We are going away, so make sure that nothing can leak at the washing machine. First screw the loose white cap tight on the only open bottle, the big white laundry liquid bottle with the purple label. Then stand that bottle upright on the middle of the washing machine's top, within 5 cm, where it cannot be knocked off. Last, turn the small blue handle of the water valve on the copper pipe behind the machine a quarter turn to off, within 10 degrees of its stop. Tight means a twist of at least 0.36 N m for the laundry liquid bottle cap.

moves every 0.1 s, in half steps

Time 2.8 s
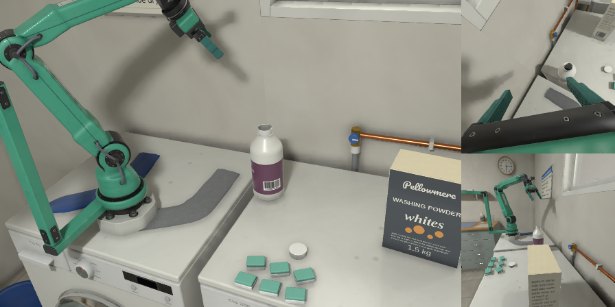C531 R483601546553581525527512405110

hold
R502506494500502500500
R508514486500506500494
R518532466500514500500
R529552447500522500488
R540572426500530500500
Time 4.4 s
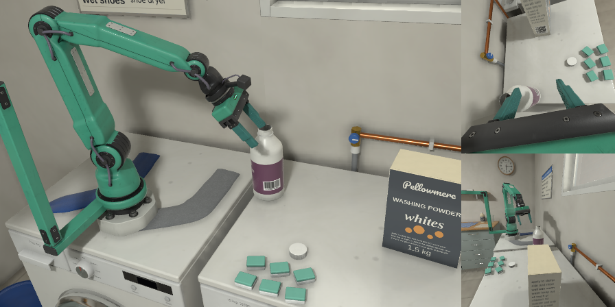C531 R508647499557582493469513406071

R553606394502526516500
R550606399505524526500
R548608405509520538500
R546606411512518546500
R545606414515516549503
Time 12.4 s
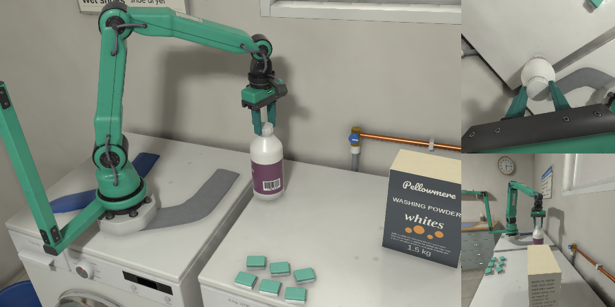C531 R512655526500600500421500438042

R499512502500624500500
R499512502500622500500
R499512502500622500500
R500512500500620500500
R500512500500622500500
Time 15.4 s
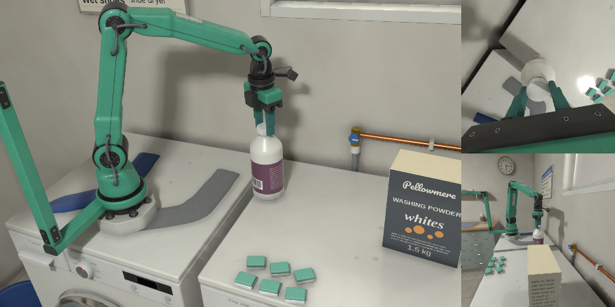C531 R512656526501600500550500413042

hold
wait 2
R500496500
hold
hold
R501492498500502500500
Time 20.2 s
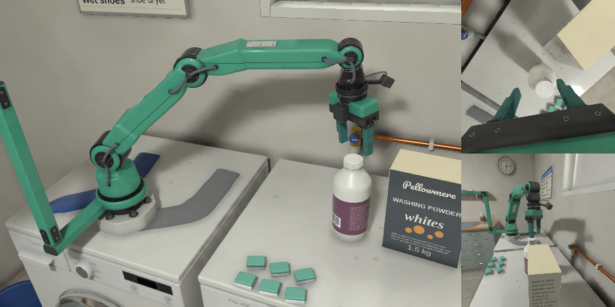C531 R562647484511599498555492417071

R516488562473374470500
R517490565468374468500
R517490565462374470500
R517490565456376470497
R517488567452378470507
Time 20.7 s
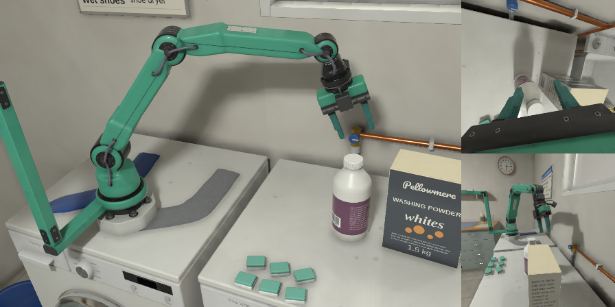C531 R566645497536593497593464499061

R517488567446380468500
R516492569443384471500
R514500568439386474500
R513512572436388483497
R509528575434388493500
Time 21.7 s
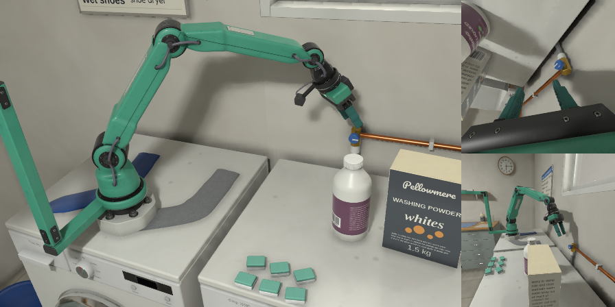C531 R571656529548587505466513593057

R504564572449390514500
R503556563459404512503
R502542548470426510500
R502528533481450505500
R502514518490474503495
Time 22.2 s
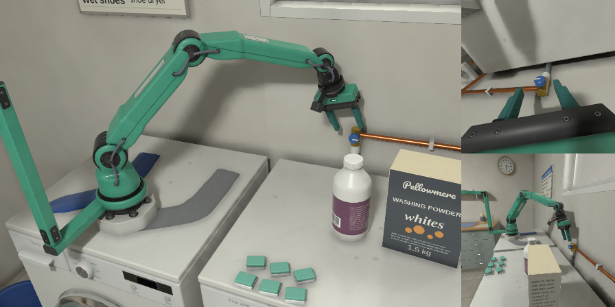C531 R572667541536593507416529546060

hold
hold
hold
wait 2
R502506501499500502500
R504512500499500504496
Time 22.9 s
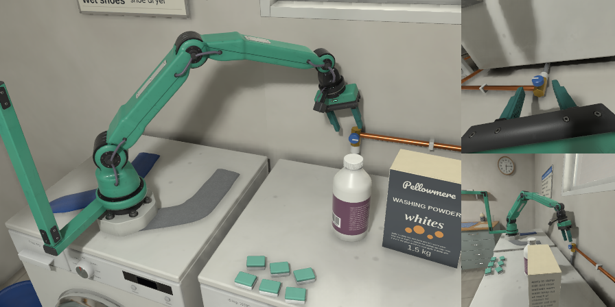C531 R572668542535594507414529542055

R508528501500502506500
R513538501498502510500
R516548502497502512500
R517548500497502512497
R514540501498502510500
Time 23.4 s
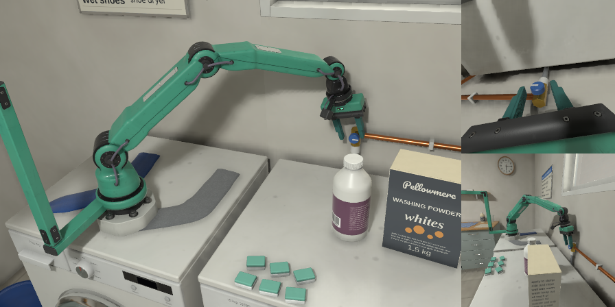C531 R575677542528596505412523542048

R511528500
R506514500
R502506501
R500502500500500500500
R500502500500500500493
R500500500
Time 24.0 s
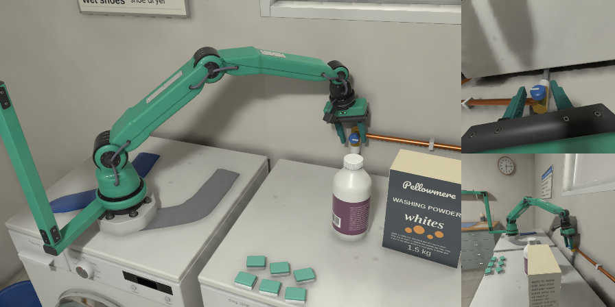C531 R576679542526597505412521543048

hold
R500500500500500500493
hold
R500500500500500500493
hold
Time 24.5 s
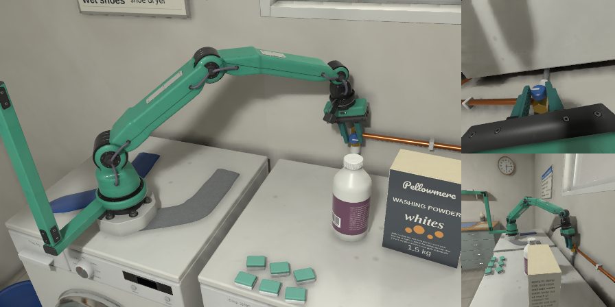C531 R576679542526596505412521543030

R499500502499500502493
hold
hold
R499500502500500500500
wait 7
R499500502500498494500
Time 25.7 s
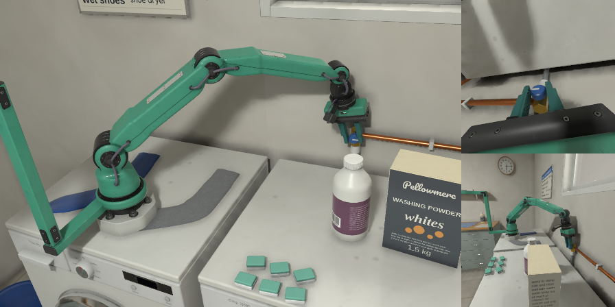C531 R576679542525597505412521543030

R501500503502498484500
R501500503504494469500
R503498503505492455500
R503498503505488444500
R503498503503486439500
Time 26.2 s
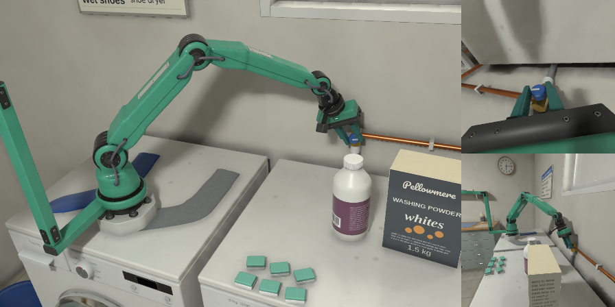C531 R577679542552585510419544539030

R503496503501484438500
R501496503496482438500
R500496504493480437500
R499494504487480435500
R499494504483482433500
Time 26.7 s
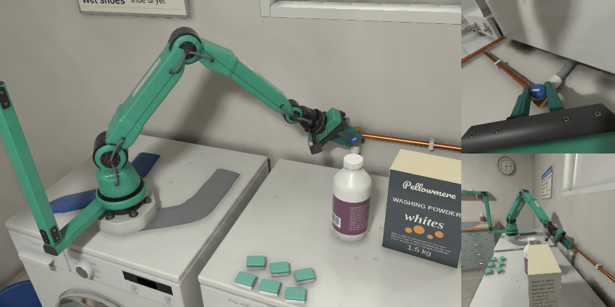C531 R578679542584552516445579527029

R499494504479482434500
R499494504475484432500
R497494503471488433500
R496494505470492434500
R496496505472496440500
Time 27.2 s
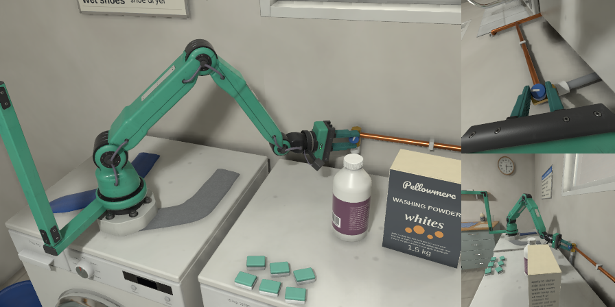C531 R578678542598509518490599505030

R494496504475498449500
R494498504480500458500
R494498504486500471500
R494500504490500481500
R494500504495500490500
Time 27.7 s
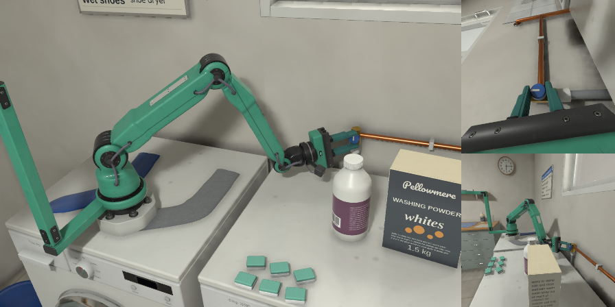C531 R578677542597487518515599492029

hold
hold
hold
R496502505499500497530
hold
hold
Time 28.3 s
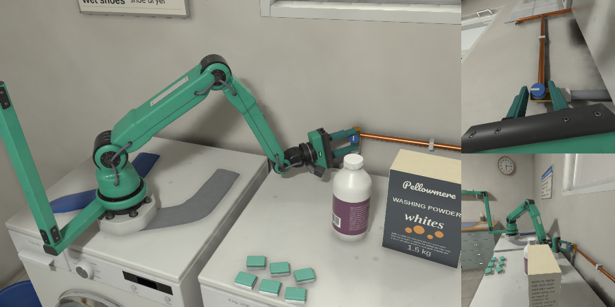C531 R577677543597485518517598492051

R497500501500500500500
hold
hold
hold
R494502500
R484502498500500500503
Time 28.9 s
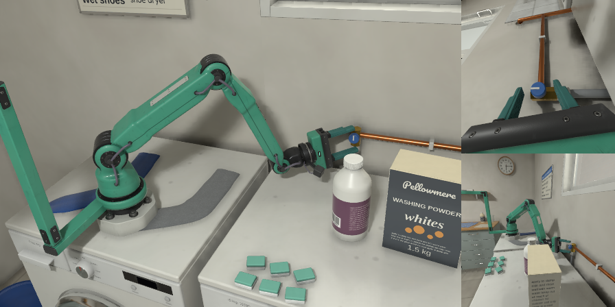C531 R577677543597485519516598492060

R468502494499500502500
R456498491500500506514
R448488490496500516500
R448474490495500528518
R452458492493500540500
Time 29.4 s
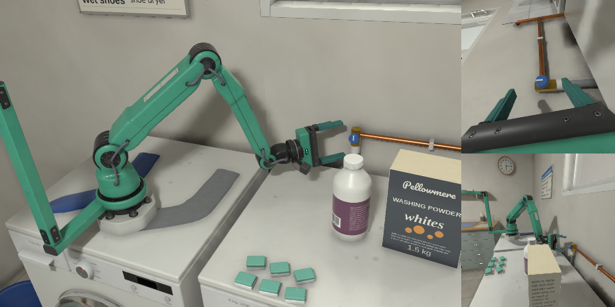C531 R567675541598496519506599490092

R458448492491500550513
R464446494490500552500
R468450494490500548505
R474462494492500538500
R482472497494500526500
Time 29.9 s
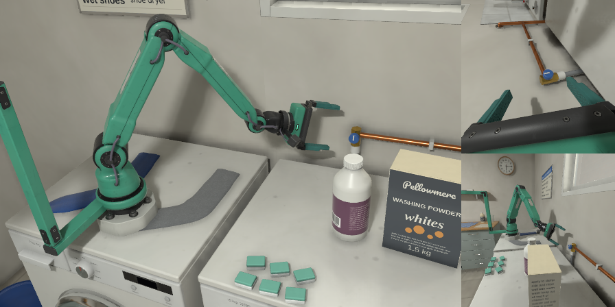C531 R560665540594530518473595483110

R490486498
R496494500500500506500
hold
R500498500
hold
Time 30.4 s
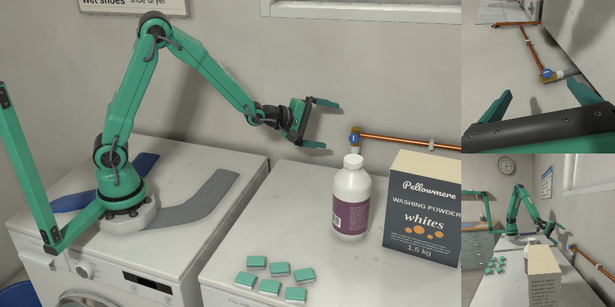C531 R559663539592534518468593483110

hold
hold
hold
hold
hold
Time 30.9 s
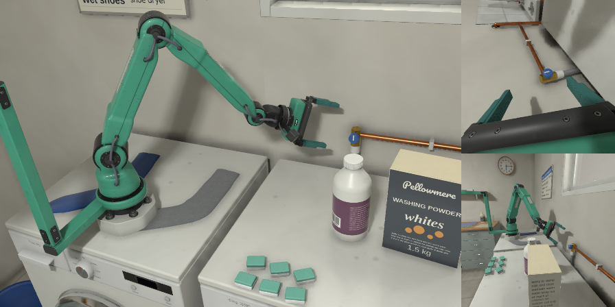C531 R559663539592534518469593483110

hold
hold
hold
hold
hold
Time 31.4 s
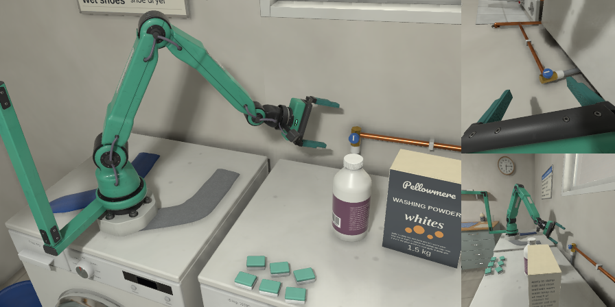C531 R559663539592534518469593483110

done
